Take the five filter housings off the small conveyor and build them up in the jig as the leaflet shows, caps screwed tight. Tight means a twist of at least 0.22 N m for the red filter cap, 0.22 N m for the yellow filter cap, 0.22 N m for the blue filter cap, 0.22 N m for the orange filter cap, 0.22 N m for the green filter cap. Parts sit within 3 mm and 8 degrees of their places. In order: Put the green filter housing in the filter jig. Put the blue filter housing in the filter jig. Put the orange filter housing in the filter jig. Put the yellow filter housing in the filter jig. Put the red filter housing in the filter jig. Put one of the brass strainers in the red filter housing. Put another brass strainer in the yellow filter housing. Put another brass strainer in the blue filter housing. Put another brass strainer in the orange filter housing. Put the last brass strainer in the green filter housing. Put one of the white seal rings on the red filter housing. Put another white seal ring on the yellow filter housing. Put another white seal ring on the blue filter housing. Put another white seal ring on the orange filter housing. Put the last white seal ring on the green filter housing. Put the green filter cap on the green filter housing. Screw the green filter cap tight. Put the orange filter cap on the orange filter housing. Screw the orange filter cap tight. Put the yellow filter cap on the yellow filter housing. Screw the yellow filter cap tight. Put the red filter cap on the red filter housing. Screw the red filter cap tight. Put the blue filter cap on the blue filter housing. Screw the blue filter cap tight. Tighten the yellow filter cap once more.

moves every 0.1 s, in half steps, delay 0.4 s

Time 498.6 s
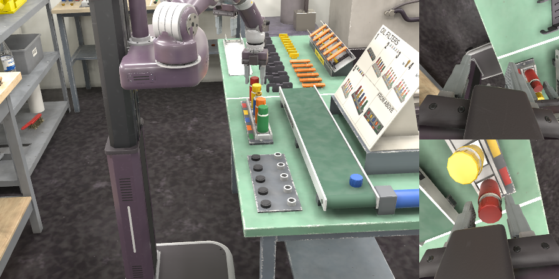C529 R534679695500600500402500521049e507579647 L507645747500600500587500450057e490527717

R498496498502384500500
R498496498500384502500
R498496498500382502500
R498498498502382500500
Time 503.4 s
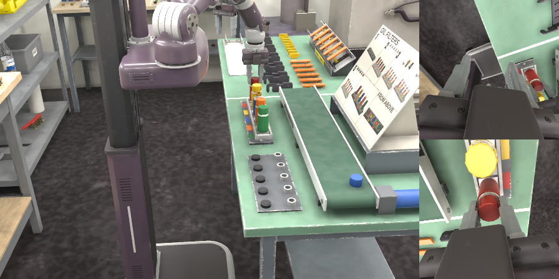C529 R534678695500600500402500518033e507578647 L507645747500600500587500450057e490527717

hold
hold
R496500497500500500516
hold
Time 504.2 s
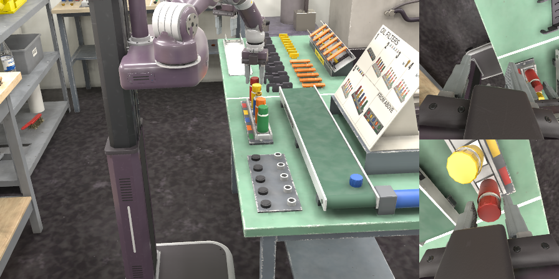C529 R533678695500600500403500523049e507579647 L507645747500600500587500450057e490527717

R498496498502408500500
R498496498502386502500
R498496498500384502500
R498498498500384500500
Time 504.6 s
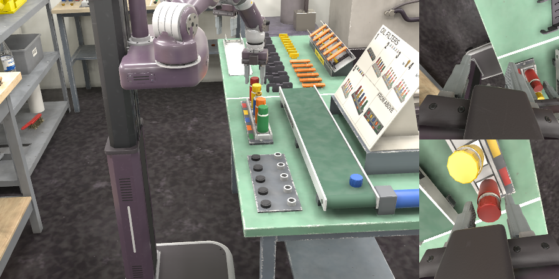C529 R533679695500600499400500510049e507579647 L507645747500600500587500450057e490527717

R498498498502384500500
R498498498502382502500
R498496498500382502500
R498498498500384500500
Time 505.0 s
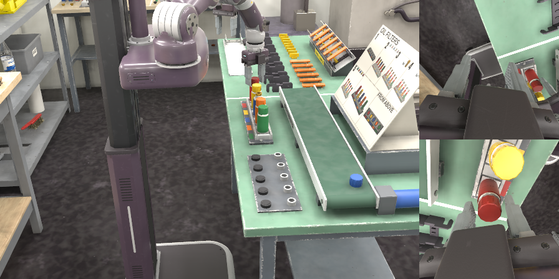C529 R534678695500600500434500425049e507579647 L507645747500600500587500450057e490527717

R498498498502384500500
R499498496500384502500
R499498496500384502500
R496498497500382500500
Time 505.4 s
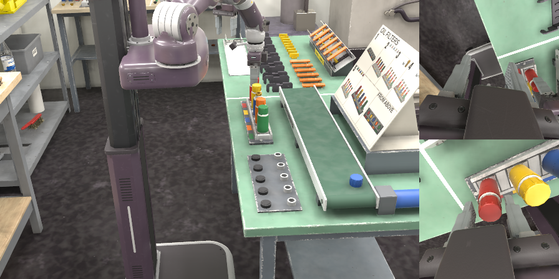C529 R534678695500600500503500400049e507579647 L507645747500600500587500450057e490527717

R496498497502382500500
R498498498502384500500
R498498498500384500500
R498498498500384500500
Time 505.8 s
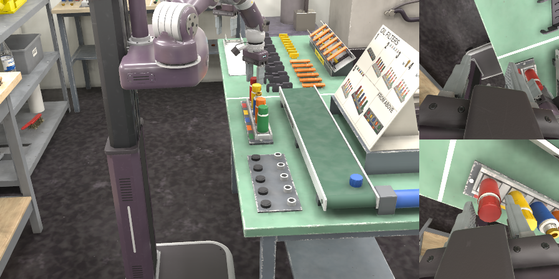C529 R534678695500600500578500437049e507578647 L507645747500600500587500450057e490527717

R498498498500384502500
R498498498500384502500
R498498498502382500500
R498498498502382500500
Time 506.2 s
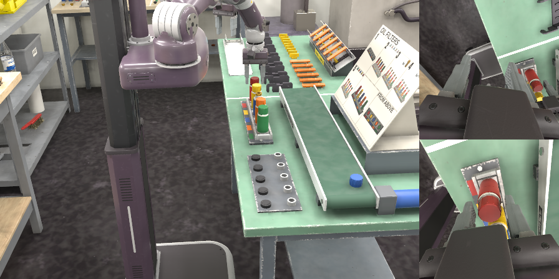C529 R533678695500600500598500517049e507578647 L507645747500600500587500450057e490527717

R498498498500392500460
R498498498500432500460
R498498498502474500460
R498498498502496500490
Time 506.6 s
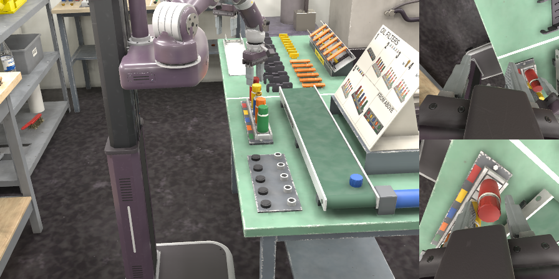C529 R534678695500600500551500586049e507579647 L507645747500600500587500450057e490527717

R498498498500508500490
R498498498500548500490
R498498498500592498500
R498498498498612498500
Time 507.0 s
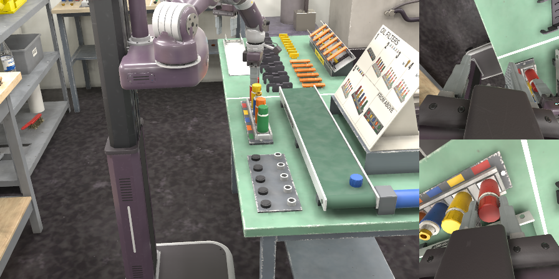C529 R534678695500600500523500597033e507579647 L507645747500600500587500450057e490527717

R498498498498616500500
R498500498500616500500
R498500498500616498500
R498500498500618498500
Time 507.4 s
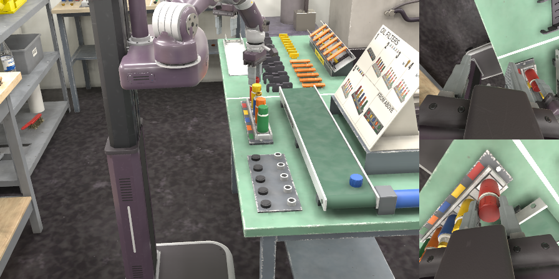C529 R534678695500600500570500571033e507579647 L507645747500600500587500450057e490527717

R498500498498618500500
R498500498498616500500
R498500498500616498500
R498500498500618498500
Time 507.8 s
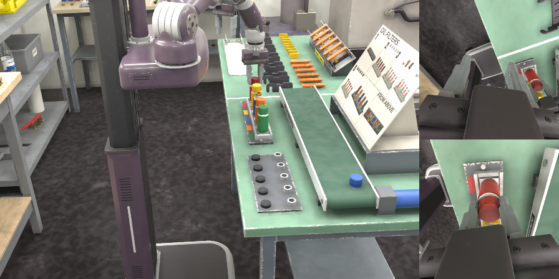C529 R534678695500600500600500494033e507579647 L507645747500600500587500450057e490527717

R498500498500618498500
R498500498498616500500
R497500495498616500500
R497500495500616498500
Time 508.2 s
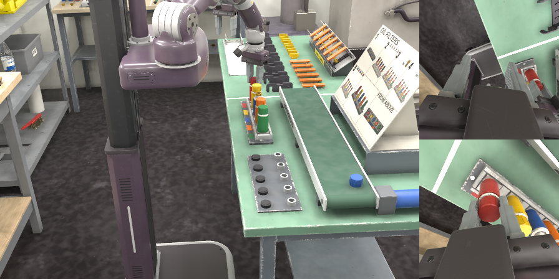C529 R534678695500600500560500420033e507579647 L507645747500600500587500450057e490527717

R497500495500618498500
R498500498498618500500
R498500498498616500500
R497500495500616500500
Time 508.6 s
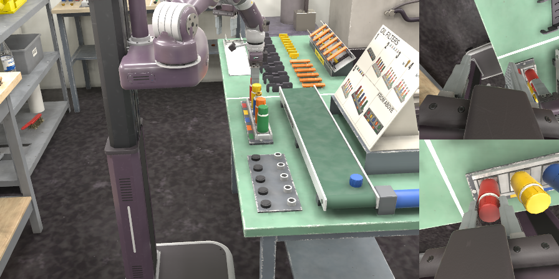C529 R534678695500600500469501405033e507578647 L507645747500600500587500450057e490527717

R497500495500616500500
R496500497500618500500
R496500497498610500500
R496500497498570502500
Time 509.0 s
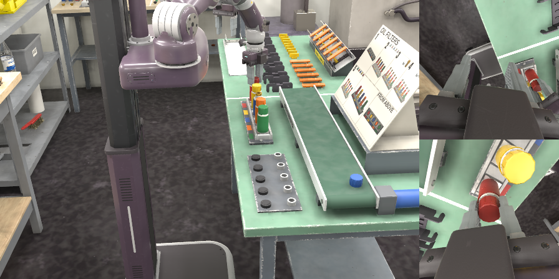C529 R534678695501600501408501461033e507579647 L507645747500600500587500450057e490527717

R498500498500526502500
hold
hold
R498500500500500500516
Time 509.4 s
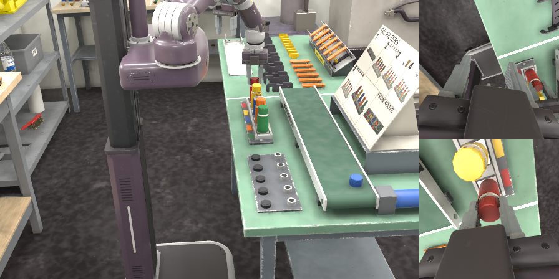C529 R534678695500600500403500523033e507579647 L507645747500600500587500450057e490527717

hold
hold
R498496498
R499496496502490500500
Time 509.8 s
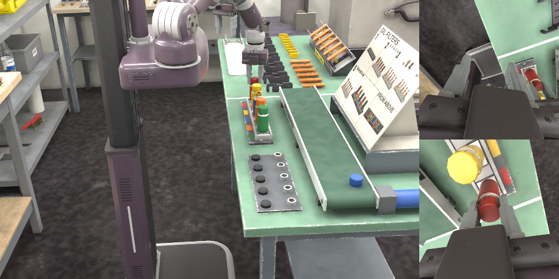C529 R534679695500600500403500523044e507579647 L507645747500600500587500450057e490527717

R498496498502452500500
R498498498500410500500
R496498497500388502500
R498498498500382502500
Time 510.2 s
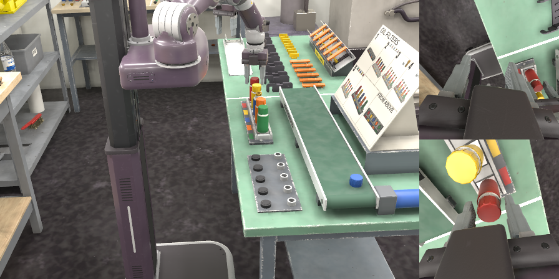C529 R534679695500600500402500521049e507579647 L507645747500600500587500450057e490527717

R498496498502382500500
R498496498502384500500
R498496498500384502500
R498498498500384502500
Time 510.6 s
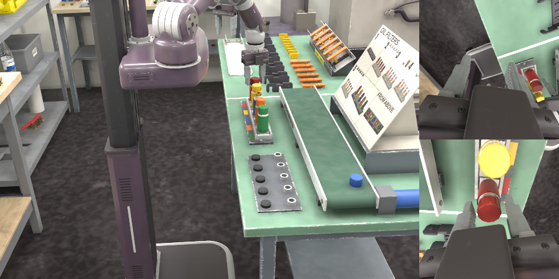C529 R534679695500600500414500449049e507579647 L507645747500600500587500450057e490527717

R498498498502382500500
R498498498502382500500
R496498497500384500500
R497498495500384502500
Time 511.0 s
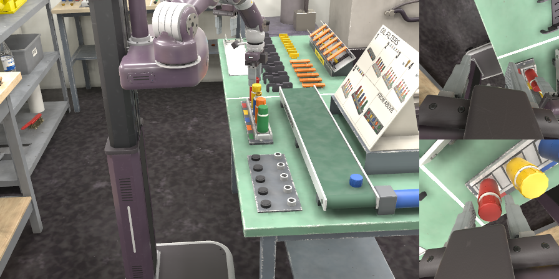C529 R534678695500600500492500400049e507579647 L507645747500600500587500450057e490527717

R499498496500384502500
R498498498500384500500
R498498498500384500500
R498498498502382500500
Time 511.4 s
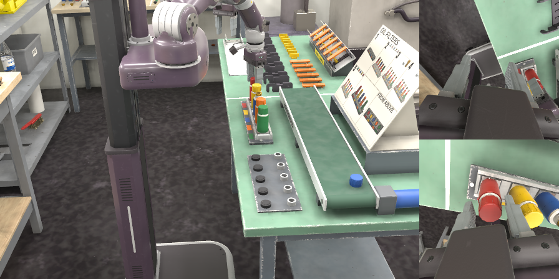C529 R533678695500600500563500422049e507578647 L507645747500600500587500450057e490527717

R498498498502382500500
R498498498500384500500
R498498498500384500500
R498498498500384502500
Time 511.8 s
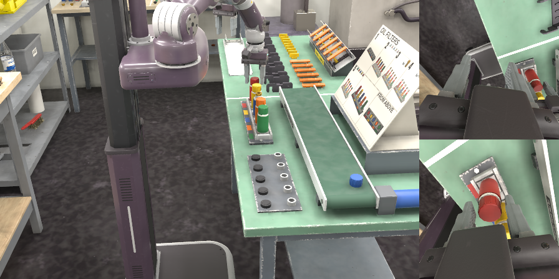C529 R534678695500600500600500496049e507579647 L507645747500600500587500450057e490527717

R498498498500384500500
R498498498502392500460
R498498498502430500460
R498498498500474500460
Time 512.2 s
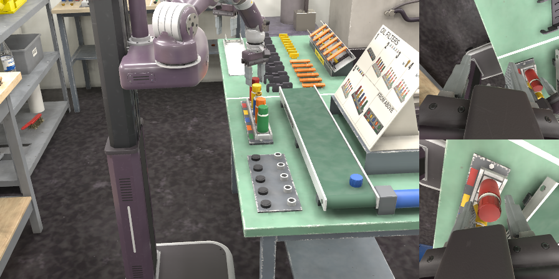C529 R534678695500600500568500573049e507579647 L507645747500600500587500450057e490527717

R496498497500496500490
R497498495500508500490
R497500495500548500490
R498500498498592500500
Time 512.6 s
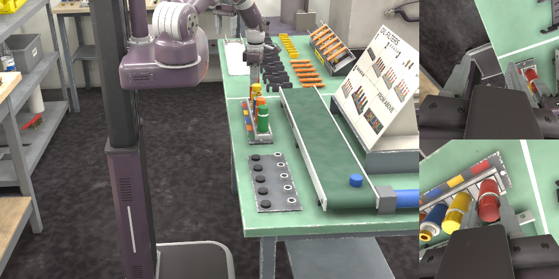C529 R534678695500600500523500597033e507579647 L507645747500600500587500450057e490527717

R498500498498612500500
R499500496498616500500
R499500496498616500500
R499500496498618500500
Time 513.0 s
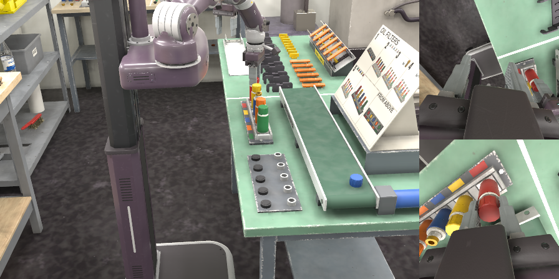C529 R534678695500600500562500578033e507579647 L507645747500600500587500450057e490527717

R496502497500618500500
R498502498500616500500
R498502498500616500500
R498502498500618500500
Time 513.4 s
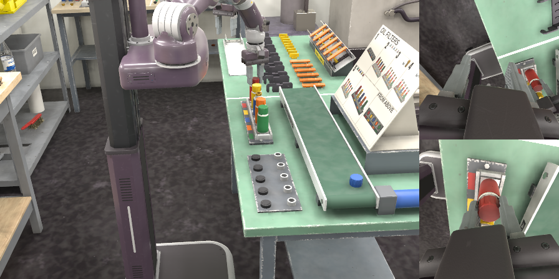C529 R534678695500600500599500515033e507579647 L507645747500600500587500450057e490527717

R498502498500618500500
R498502498498616500500
R498502498498616500500
R498502498498618498500
